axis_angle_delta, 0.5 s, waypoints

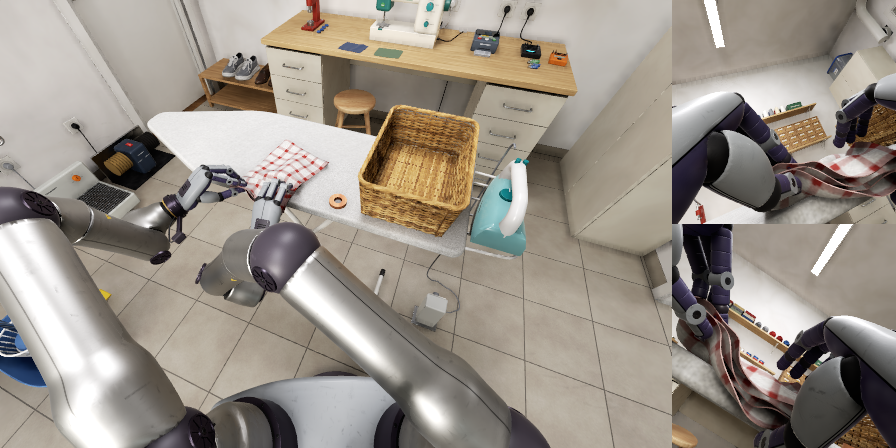R 545 152 890, 89 -22 -41, 40 -9 91, 70, tips 16 8 137, 26 94 138, 5 95 138, -16 95 134. L 576 252 915, 46 -77 -44, -38 28 -88, 0, tips 17 -39 137, 23 -56 138, 6 -56 139, -12 -53 134. Camera 44 0 1436, 61 0 -79, -1 -100 0

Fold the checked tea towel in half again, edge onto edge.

right position: 0.3 0.8 2.4; rotation: 0.29 0.00 0.96 0.3; gripper: 7.0; thumb: 0.0 0.0 0.0; index: 0.0 0.0 0.1; middle: 0.0 0.0 0.0; ring: 0.0 0.0 0.0
left position: 0.1 -0.1 -0.1; rotation: 0.82 0.37 -0.43 0.8; gripper: 0.0; thumb: 0.5 -4.2 -2.2; index: -0.2 2.8 -1.4; middle: 0.0 1.4 -0.9; ring: 0.0 0.0 0.0
